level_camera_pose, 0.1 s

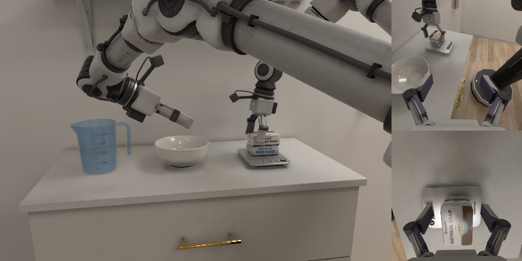R 186 263 978, -18 98 -3, -14 0 99, 96. L -33 150 733, 79 50 35, 41 0 -91, 96. Camera 334, 0 23 97, 100 1 0
R546566494482598497486500599096 L492537433579550535541500409096

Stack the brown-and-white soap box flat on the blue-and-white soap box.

R547562494482598497486500599096
